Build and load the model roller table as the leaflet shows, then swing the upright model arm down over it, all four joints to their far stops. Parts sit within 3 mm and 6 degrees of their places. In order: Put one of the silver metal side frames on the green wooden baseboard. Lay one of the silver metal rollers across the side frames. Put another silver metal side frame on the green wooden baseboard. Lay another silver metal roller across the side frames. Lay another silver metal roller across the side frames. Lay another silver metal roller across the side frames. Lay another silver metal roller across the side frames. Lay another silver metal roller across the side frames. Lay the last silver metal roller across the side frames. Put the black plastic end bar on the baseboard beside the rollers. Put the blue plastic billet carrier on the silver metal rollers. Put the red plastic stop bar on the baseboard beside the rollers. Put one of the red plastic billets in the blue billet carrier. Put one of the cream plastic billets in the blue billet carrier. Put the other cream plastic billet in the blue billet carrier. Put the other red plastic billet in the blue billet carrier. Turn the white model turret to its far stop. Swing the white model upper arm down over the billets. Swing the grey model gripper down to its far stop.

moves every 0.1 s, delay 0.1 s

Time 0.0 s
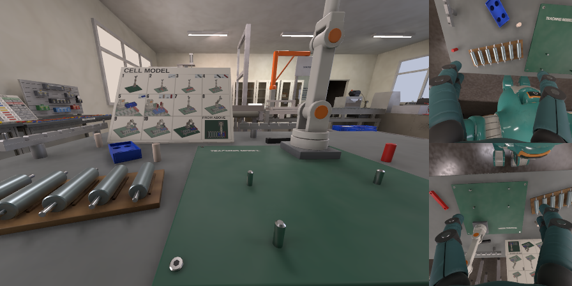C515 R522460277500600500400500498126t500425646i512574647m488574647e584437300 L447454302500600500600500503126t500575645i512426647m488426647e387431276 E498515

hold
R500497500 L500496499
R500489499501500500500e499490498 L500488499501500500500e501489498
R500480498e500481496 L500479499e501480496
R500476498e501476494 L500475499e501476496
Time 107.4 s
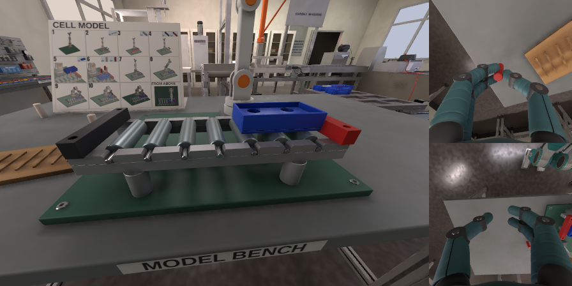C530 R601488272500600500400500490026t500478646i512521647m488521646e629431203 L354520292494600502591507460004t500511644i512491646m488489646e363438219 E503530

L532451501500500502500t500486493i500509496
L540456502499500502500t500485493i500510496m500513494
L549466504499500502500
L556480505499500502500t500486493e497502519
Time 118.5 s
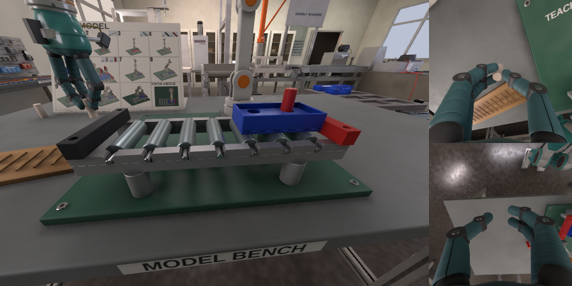C530 R601488272500600500400500490026t500478646i512521647m488521646e629431203 L432518330493600502591507459005t500510645i512488646m488488646e380448281 E503530

L538456487499500504500t500487495e525480518
L545463485499500504500t500486494i500513495m500510496e531482522
L551474484500500504500t500485493m500511496
L555486483500500504500t500489495i500511496m500508497
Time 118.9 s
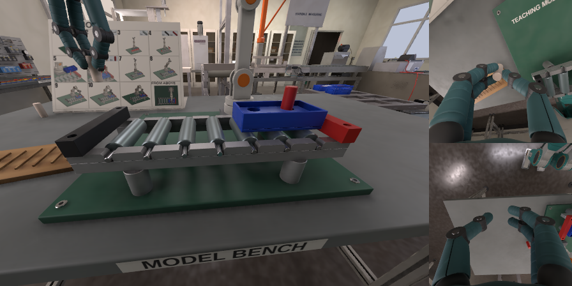C530 R601487272500600500400500490026t500478646i512521647m488521646e629431203 L448499324487599501591512459004t500510645i512489646m488488646e390440288 E503530

L557496482499500504500t500492497i500508497m500505498
L558500481499500504500t500493497e553494525
L558502480499500504500t500493497i500507497m500504498e556494521
L557502480499500504500t500494497e559496517
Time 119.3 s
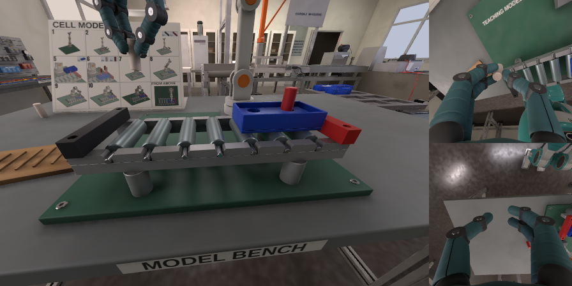C530 R601488272500600500400500490026t500478646i512521647m488521646e629431203 L472496316481598501589518459005t500510645i512488646m488488646e410437299 E503530

L557501480499500503500m500504499e561497512
L556499481500500503500e560495506
L554501482500500503500t500493497
L550504484500500503500
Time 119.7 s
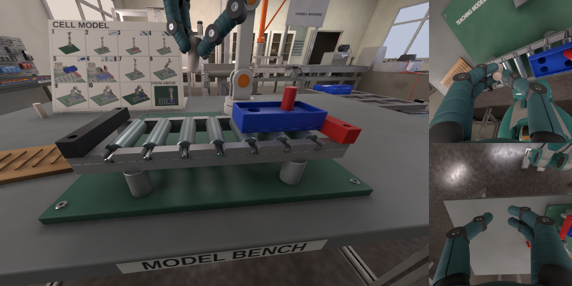C530 R601488272500600500400500490026t500478646i512521647m488521647e629431203 L497496307475597500588523459005t500510645i512488646m488488646e437435304 E503530

L538508487500500502500t500492497i500508497m500505498
L526508491500500501500i500507497
L513506495t500493497m500504498
hold
